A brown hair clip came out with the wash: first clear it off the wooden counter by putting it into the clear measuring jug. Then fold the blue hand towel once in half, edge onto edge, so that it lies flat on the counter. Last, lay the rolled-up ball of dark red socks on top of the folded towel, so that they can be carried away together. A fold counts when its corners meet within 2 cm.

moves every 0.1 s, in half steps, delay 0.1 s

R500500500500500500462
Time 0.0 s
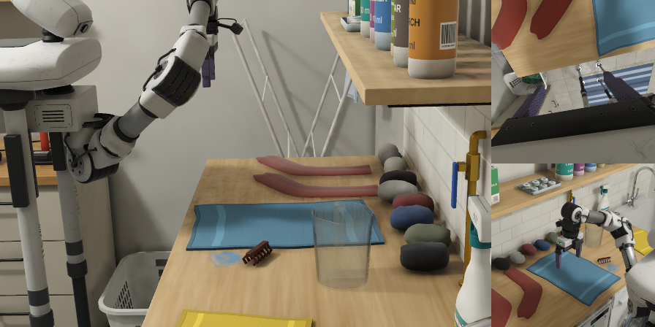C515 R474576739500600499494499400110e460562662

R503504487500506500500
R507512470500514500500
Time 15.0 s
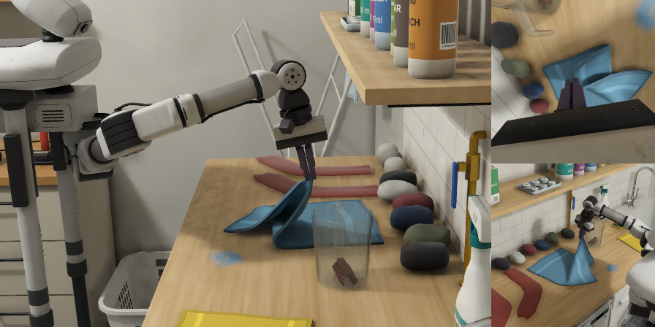C515 R538616636520598496403520516003e440584628

R589538503498530496500
R568532502498524496500
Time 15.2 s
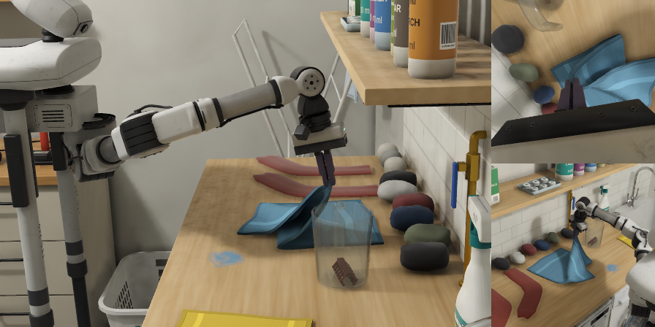C515 R545619637520598494405521525003e445584630

R547524501499516498500
R524514499499508498500
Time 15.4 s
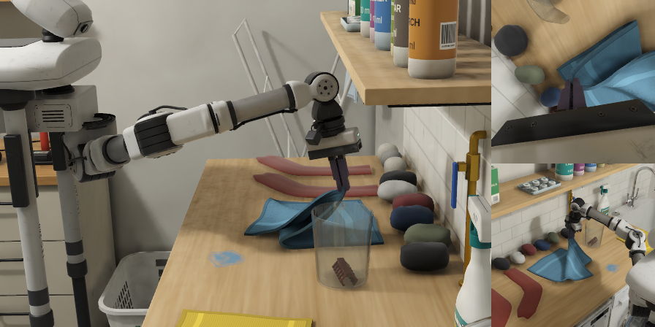C515 R552622637520598492408522532003e452586634

hold
hold
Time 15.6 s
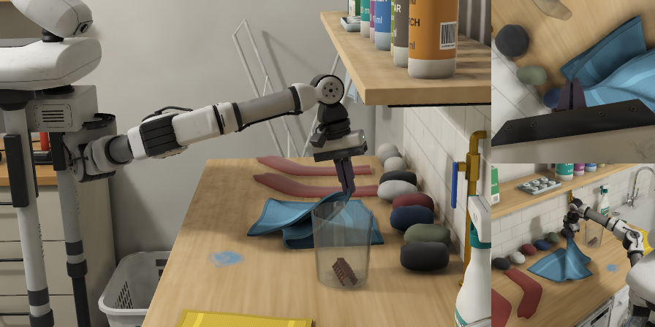C515 R554623637521597491409522534003e454587636

hold
hold
R500500500
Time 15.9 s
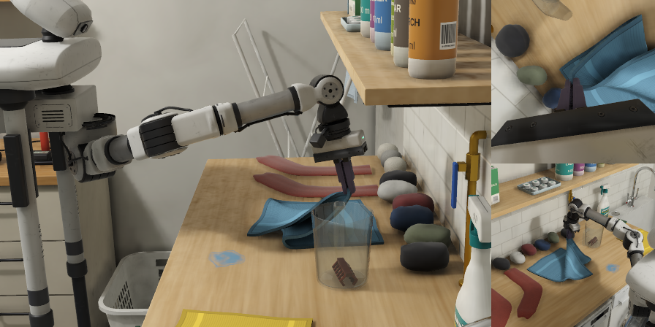C515 R554623637521597491409522534003e454587635

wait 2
R518510500502502504500
R536520500504502507500
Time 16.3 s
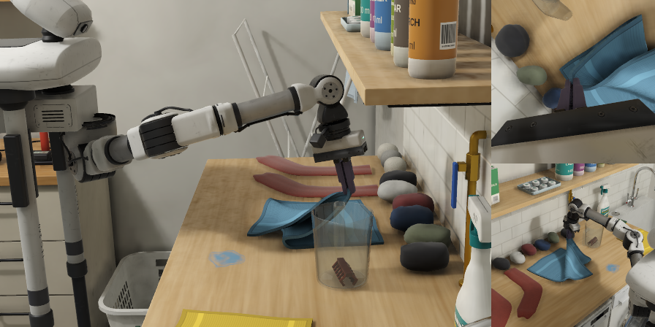C515 R554623637521597491409522534003e454587635

R544538498504500507500
R539550494501500506500
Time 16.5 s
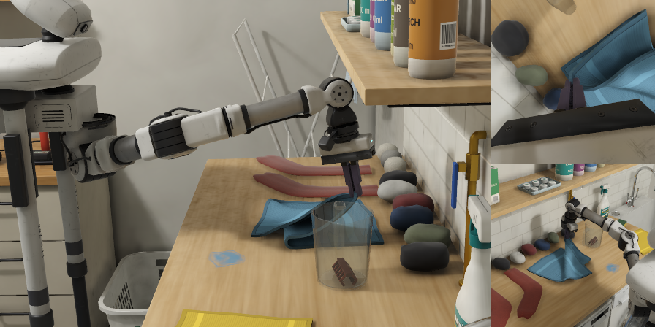C515 R560627637517598494408518535003e462590641

R532560488500500504500
R524568486500500504500
